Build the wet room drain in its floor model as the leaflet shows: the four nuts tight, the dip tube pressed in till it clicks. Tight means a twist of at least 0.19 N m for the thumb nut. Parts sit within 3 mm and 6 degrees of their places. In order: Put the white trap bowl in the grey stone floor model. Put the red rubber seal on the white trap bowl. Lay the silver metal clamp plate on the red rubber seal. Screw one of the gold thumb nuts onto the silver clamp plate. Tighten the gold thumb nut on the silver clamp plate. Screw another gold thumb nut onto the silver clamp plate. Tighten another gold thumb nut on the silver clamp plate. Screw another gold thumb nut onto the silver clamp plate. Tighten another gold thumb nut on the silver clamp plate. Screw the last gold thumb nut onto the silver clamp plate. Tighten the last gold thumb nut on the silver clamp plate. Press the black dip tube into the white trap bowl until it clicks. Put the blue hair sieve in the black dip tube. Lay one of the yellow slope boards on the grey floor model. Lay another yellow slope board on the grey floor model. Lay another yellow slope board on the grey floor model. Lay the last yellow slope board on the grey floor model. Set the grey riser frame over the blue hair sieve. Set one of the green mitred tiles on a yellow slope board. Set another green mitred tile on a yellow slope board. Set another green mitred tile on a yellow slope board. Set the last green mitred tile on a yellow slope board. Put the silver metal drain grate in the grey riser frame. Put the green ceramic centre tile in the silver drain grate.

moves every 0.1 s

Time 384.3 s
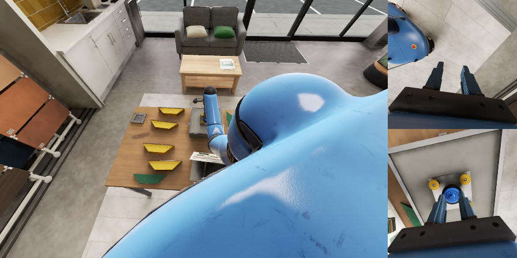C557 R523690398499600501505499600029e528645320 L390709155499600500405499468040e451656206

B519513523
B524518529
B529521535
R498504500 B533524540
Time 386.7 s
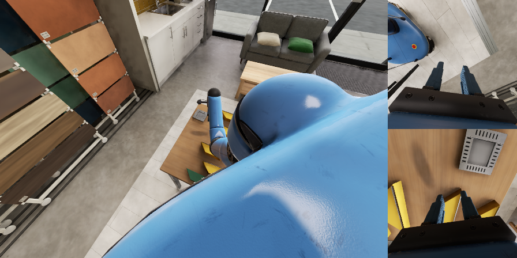C557 R530691395500600501514499599038e533647314 L391709155500600500405500468040e453656206

R542515477500519500533
R541515477500518500500
R536514480499515499500
R530512484499513499500
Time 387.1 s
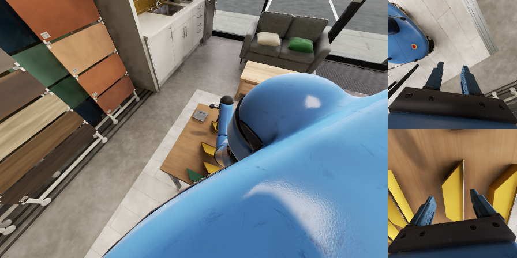C557 R550696384500600500543500590078e537651306 L391709155500600500405500468040e452656206

R521509490500509500500
R513508493500505500500 L500504500
R506506496
R501504499500501499500
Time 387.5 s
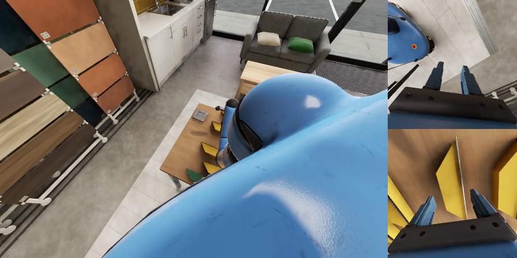C557 R556698380499600500551500586078e539652303 L391709155500600500405500468040e452656206

hold
hold
R500512500
R501521500500499500500
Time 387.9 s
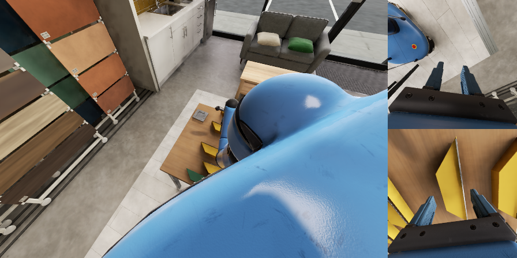C557 R556699381500600501552499586078e539652303 L391709155500600500405500468040e452656206

R501525500
R501524500
R500520500
R500516500
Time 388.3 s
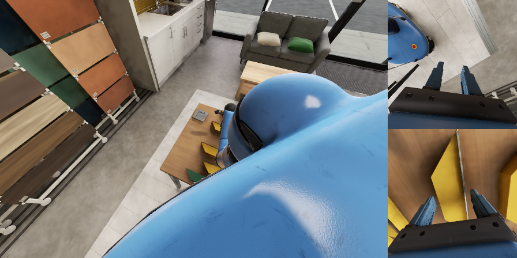C557 R556708381500600500551500586078e539652303 L391709155500600500405500468040e452656206

R500510500
hold
hold
R500504500500500501460
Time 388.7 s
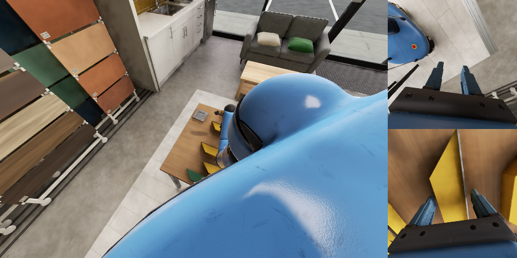C557 R556710381500600500551500586078e539652303 L391709155500600500405500468040e452656206

R500504500500500501460
R500504500500500500460
R500504500500500500460
R500504500500500500460
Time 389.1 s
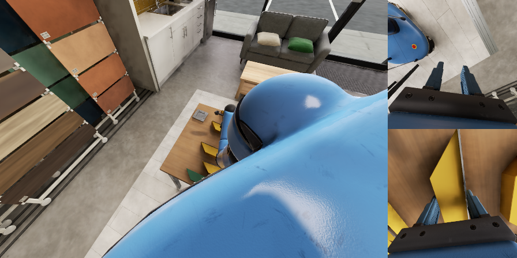C557 R556710381500600500551500586058e539652303 L391709155500600500405500468040e452656206

R500504499500500500490
R500498500500500500490
R500489500500500500490
R500481500
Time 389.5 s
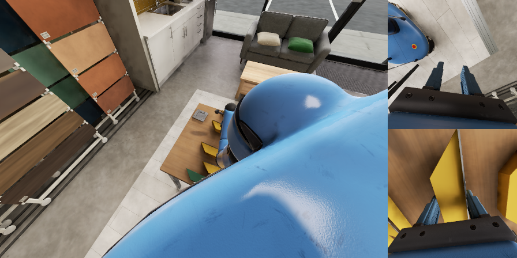C557 R556705380500600501551500586058e539652302 L391709155500600500405500468040e452656206

R500478500
R500480500
R500487500
R500494500
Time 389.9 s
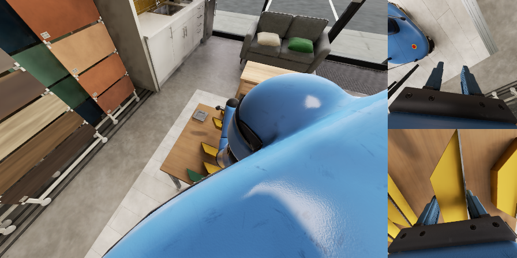C557 R556697381500600501551500586058e539652303 L391709155500600500405500468040e452656206

hold
hold
hold
R504492500
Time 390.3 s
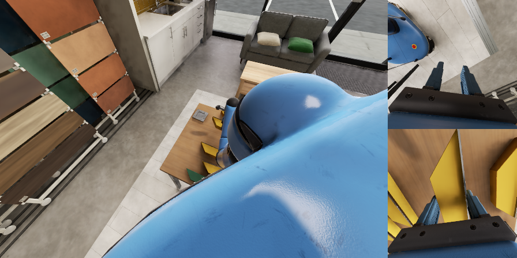C557 R556696380500600500551500586058e539651303 L391709155500600500405500468040e452656206

R511482500500499500500
R524485499
R538492498499499500500
R551497497500498500500
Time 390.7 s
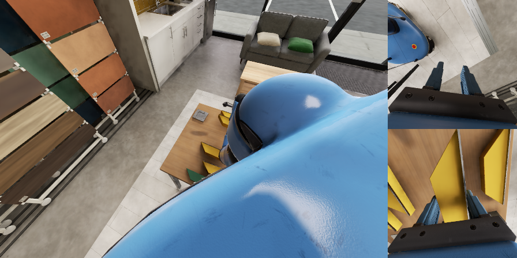C557 R570688380499600500549500587058e543650307 L391709155500600500405500468040e452656206

R558501497500498500500
R560502497500498499500
R561501496500498499500
R561501496
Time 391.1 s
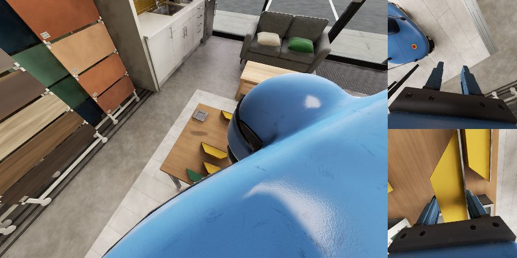C557 R593687379499600500547500588058e553646311 L391709155500600500405500468040e452656206

R560501496500498499500
R559502496
R559502496500498499500
R559501497
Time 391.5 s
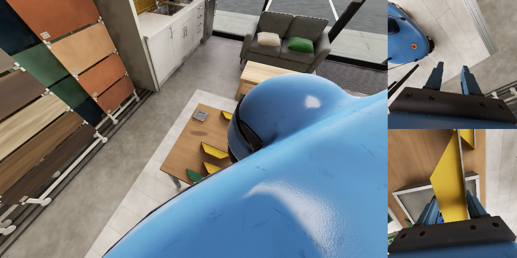C557 R623687377499600500544500590058e568638317 L391709155500600500405500468040e452656206

R557501497500498500500
R549501497
R539502498501499499500
R526507499
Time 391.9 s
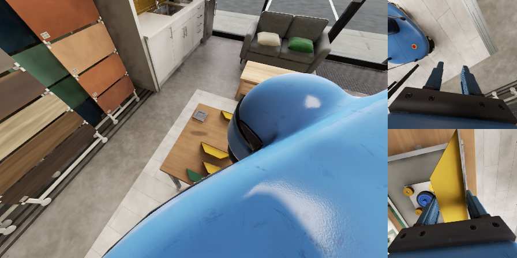C557 R643686375499600500542500591058e582626322 L390709155500600500405500468040e452656206

R514513500500499499500
R506517501
R501517501
R499513500
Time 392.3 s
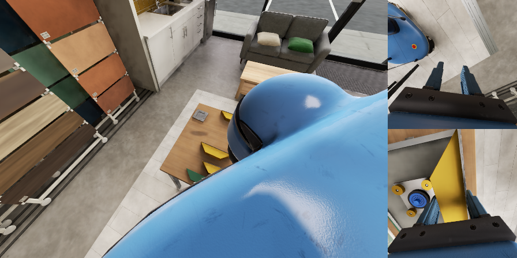C557 R645692375500600500542500591058e586622323 L391709155500600500405500468040e452656206

hold
hold
R500503500
hold
hold
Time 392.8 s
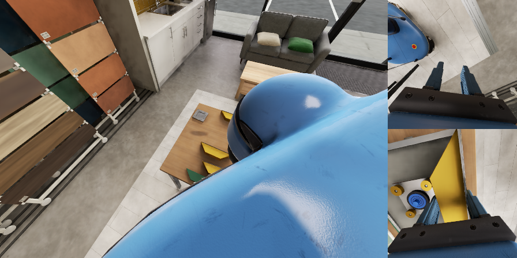C557 R645692375500600500542500591058e586622323 L391709155500600500405500468040e452656206

R500505498
R499507497501501500500
R499509498
R500510499500500500500
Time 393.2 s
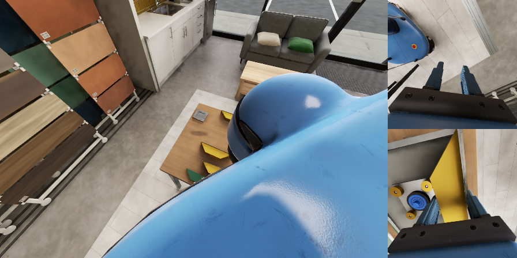C557 R645694375500600501542499591058e586623322 L391709155500600500405500468040e452656206

R501508501
R501507502
hold
hold
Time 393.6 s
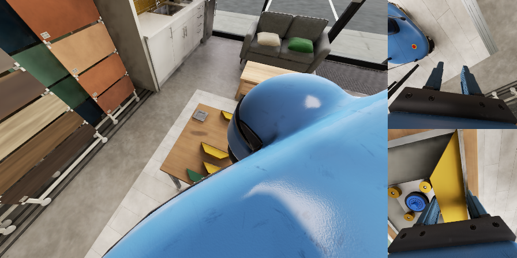C557 R645695375500600500542500591058e587621323 L391709155500600500405500468040e452656206

hold
R500505501500500500516
hold
hold
hold
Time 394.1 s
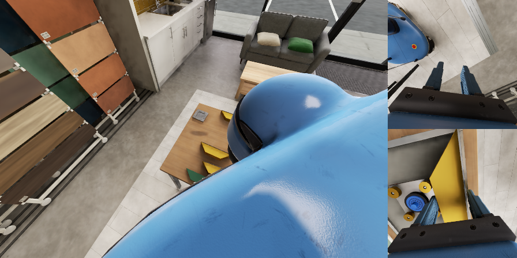C557 R645695375500600500542500591072e587621324 L391709155500600500405500468040e452656206

hold
hold
R500496500
R501483499
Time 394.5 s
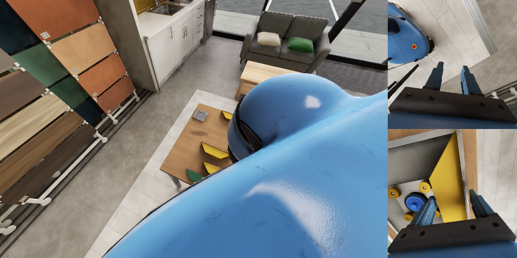C557 R645694375500600500542500591074e586621323 L391709155500600500405500468040e452656206

R497480501
R492490504
R482501509500500500504
R471507516
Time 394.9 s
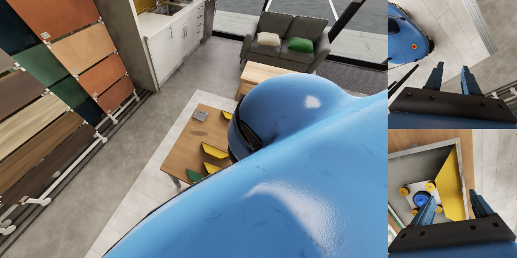C557 R642687377500600501542499591074e583625323 L391709155500600500405500468040e452656206

R460511521
R453513524
R450514525500501500500
R450513525
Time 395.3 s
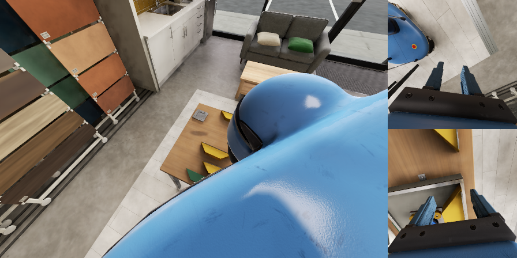C557 R622691387500600501543499590078e572631325 L391709155500600500405500468040e452656206

R451512524
R451512525500501501500
R451512526
R451513526
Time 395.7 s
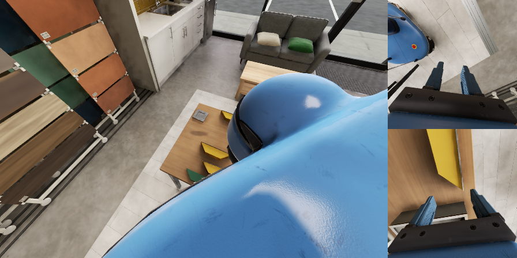C557 R600695399500600500544500590078e561634329 L391709155500600500405500468040e452656206

R454512524
R461510521
R471508515
R481507509500501500500
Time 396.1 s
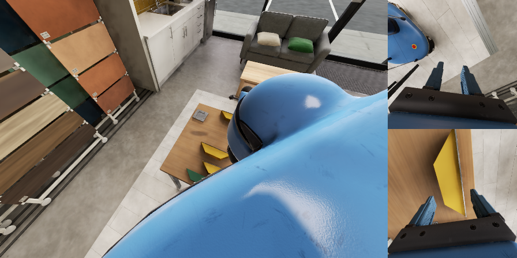C557 R583698408500600500544500590078e554632333 L391709155500600500405500468040e452656206

R489505505
R496504502
hold
hold
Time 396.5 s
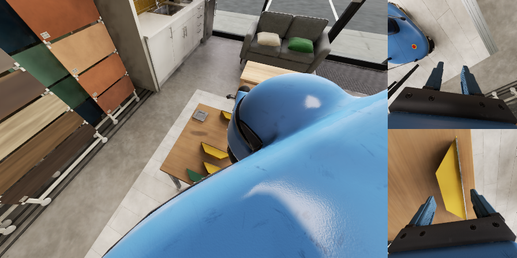C557 R579698409500600500545500589078e553632334 L391709155500600500405500468040e452656206

hold
R500512500
R500520500
R500523500
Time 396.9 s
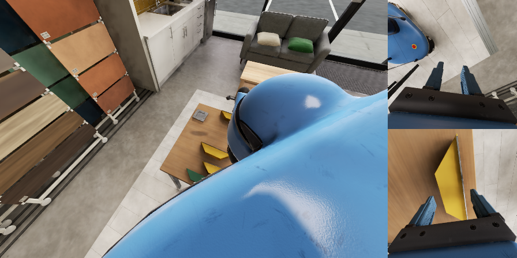C557 R580702409500600500545500589078e553631335 L391709155500600500405500468040e452656206

R500523501
R500521500501499500500
R500516500
R500510499
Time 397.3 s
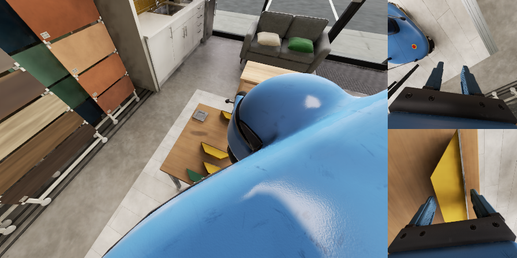C557 R579709409500600500544500590078e554630336 L391709155500600500405500468040e452656206

R500505500
hold
R500504500500500500460
R500504500500500500460
R500503500500500500460
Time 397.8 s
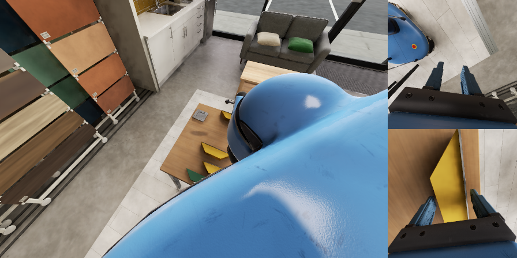C557 R579710409500600501544499590078e554630337 L391709155500600500405500468040e452656206

R500503500
R500504500500500500460
R500504500500500500490
R500502500500500500490
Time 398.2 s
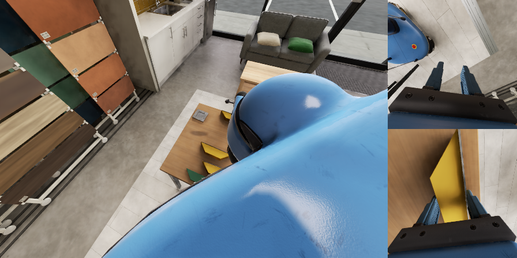C557 R580710409500600501544499590058e554630337 L391709155500600500405500468040e452656206

R500494500500500500490
R500484500
R500479499
R501478499
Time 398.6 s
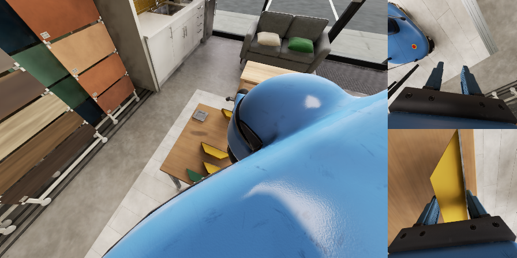C557 R579703409500600501544499590058e553632334 L391709155500600500405500468040e452656206

R501483500
R500491500
hold
hold
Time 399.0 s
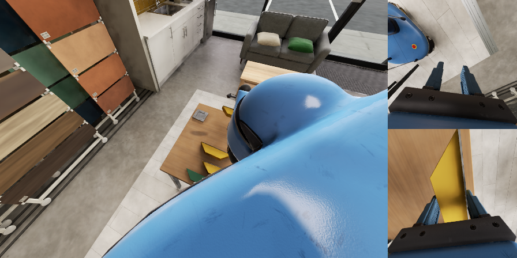C557 R580696409500600501544499590058e553632334 L391709155500600500405500468040e452656206

hold
R500503500
hold
hold
R500501500 L500502500
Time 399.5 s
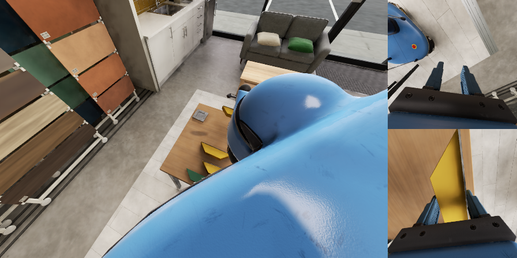C557 R580696409500600501544499590058e553632334 L391709155500600500405500468040e452656206

R500496500e500492501 L500496500e500492500
R500488500e501482501 L500488500e500483500
R500481500e500478501 L500482499e500479500
R500477499e500479500 L500478499e499479500
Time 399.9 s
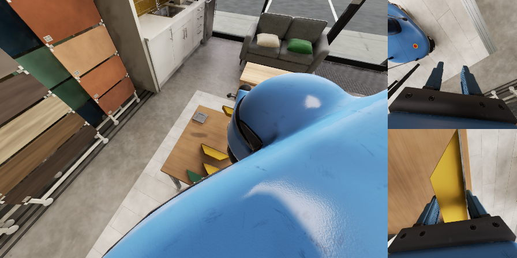C557 R580695409500600501544499590058e553633334 L391708155500600500405500468040e452657206

R500479499e500479500 L500479500e499479500
R500482499e500479500 L499482500e500479500
R500483500e500479501 L500484500e500479500
R500484500e500479501 L500484500e500480500
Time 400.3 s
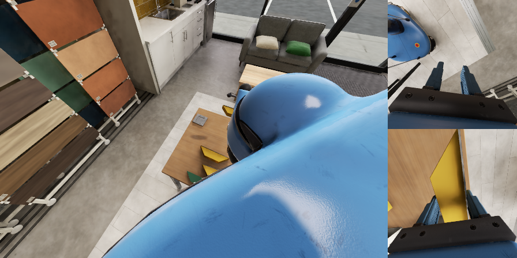C557 R580695409500600501544499590058e553634334 L391707155500600500405500468040e452657206

R500487500e500479501 L500487500e500480500
R500493500e501483501 L500494500e500484500
hold
hold
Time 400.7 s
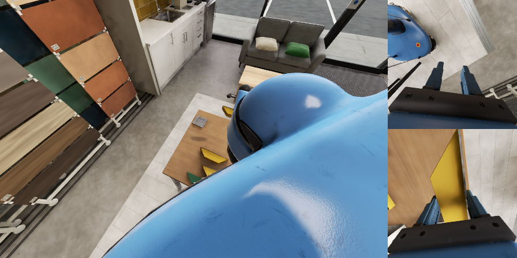C557 R580696409500600501544500590058e553632334 L390709155500600500405500468040e452656206

hold
R500503500
hold
R503504496500497500500
R508505490500491500500
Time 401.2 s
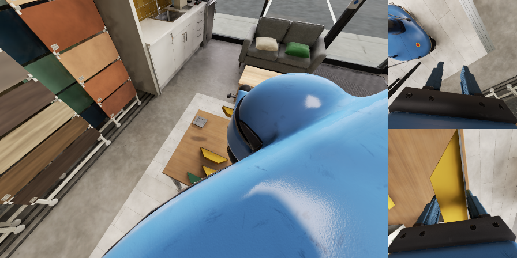C557 R580696409500600501543499590058e553633333 L391709155500600500405500468040e452656206

R514507482500483500500
R519508475500475500500
R524509470500470500500
R526510467500468500500
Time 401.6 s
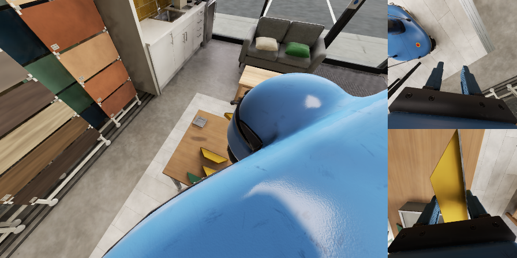C557 R588698398500600501508499600058e555638325 L391709155500600500405500468040e452656206

R527510466499467500500
R527510466499465500500
R527509467500465500500
R527510467500466499500
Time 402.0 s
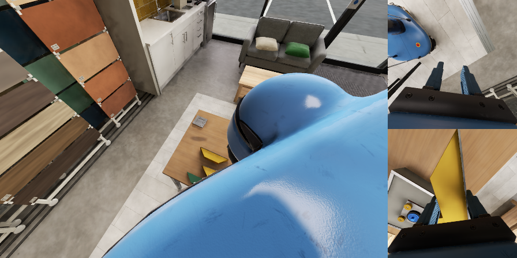C557 R600701384499600501457499590058e558643316 L391709155500600500405500468040e452656206

R527509467500467499500
R527509468499467500500
R523509471499471500500
R519508477500476499500
